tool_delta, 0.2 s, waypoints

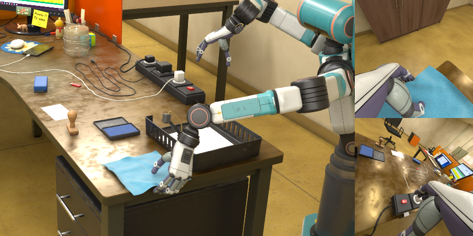R 168 687 2068, 0 100 0, -96 0 26, 93, tips 15 -10 122, 21 103 119, 4 105 123, -13 105 119, -28 101 98. L -12 849 1459, -61 75 27, -18 -46 87, 50, tips 15 -15 122, 21 -81 123, 4 -79 123, -13 -79 119, -28 -82 106. Camera 858, 2 41 91, 100 -5 0

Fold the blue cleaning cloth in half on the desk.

R500500500 L502499496500500500495t500499500i500503500m500505500r500505500l500503501
